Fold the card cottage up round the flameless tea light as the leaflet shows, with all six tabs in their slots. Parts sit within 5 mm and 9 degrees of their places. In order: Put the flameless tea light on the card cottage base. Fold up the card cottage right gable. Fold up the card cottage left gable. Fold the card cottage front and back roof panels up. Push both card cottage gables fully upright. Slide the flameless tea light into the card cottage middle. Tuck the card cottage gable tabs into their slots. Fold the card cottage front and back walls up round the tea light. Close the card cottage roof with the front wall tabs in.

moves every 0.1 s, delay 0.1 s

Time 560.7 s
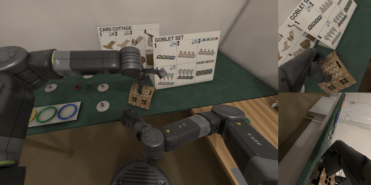C550 R489610307514551585401505514000t521544580i518548625m506543574r490540566l478539559e579587285 L502592333497600495464495407063t515492625i521414625m504414625r487413622l472411609e415539300 E503540

R503501499 L500503500502500500500
R503501499 L501503500502500500500
R503501501 L502503501502500499500
R504501504 L502504501502500499500
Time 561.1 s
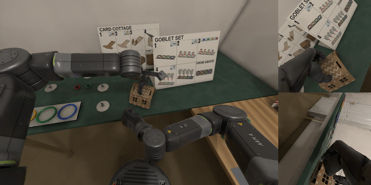C550 R490611307514550585401504513000t521544580i518548625m506543574r490540566l478539559e580587285 L502593333498600498464497407064t515493624i521414625m504414625r487413622l472411609e415540300 E503540

R507501508500499500500 L501504501t500499500
R509500511
R511499512
R510498513
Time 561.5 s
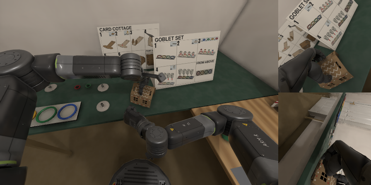C550 R492612310513550586401505512000t521544580i518548625m506543574r490540566l478539559e586585283 L502595334499600499464499407064t515493624i521414625m504414625r487413622l472411609e415541300 E503540

R509499512 Lt501499500
R507500511500499500500 L500500499
R505501508
R504500506
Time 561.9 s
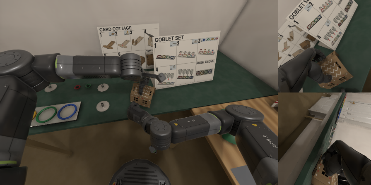C550 R495612314513550586401505512000t521544580i518548625m506543574r490540566l478539559e589584282 L502595334499600499464499407064t515493624i521414625m504414625r487413622l472411609e415541300 E503540

hold
hold
Li500501500
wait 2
Lt501499500
hold
R499499499 Lm501501500
hold
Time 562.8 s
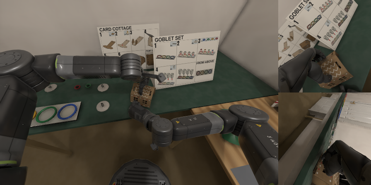C550 R496612316512550586401505512000t521544580i518548625m506543574r490540566l478539559e591583282 L502595334499600499464499407064t515493624i521414625m504414625r487413622l472411609e415541300 E503540

hold
Li500501501
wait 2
R500499501 Lt501499501i500501500
R501500503 Lm499500501
R502500506
